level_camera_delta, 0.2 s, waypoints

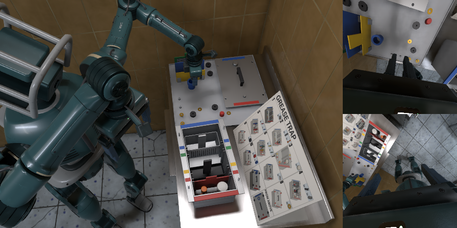R -138 582 335, 0 100 0, -58 0 -82, 110. L 33 969 832, -1 100 2, 10 2 -100, 19. Base. Camera 1144, -6 83 56, 100 7 0

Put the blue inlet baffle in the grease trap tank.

R500500500 L495499552501501499500 B500500500
